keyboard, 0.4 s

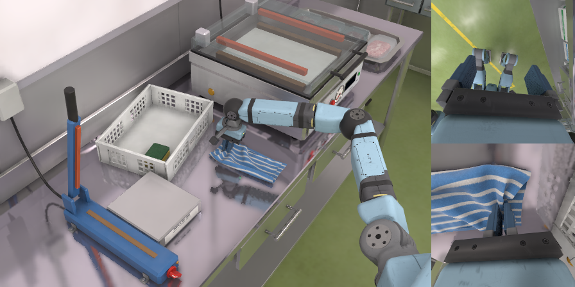R 55 1195 1339, -10 99 4, -89 -11 45, 8. L -30 1041 435, 0 100 0, -15 0 99, 94. Camera 2071, 1 66 75, 100 -1 0

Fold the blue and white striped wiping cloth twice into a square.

R> d2 f2 w3 e1 l1 x1
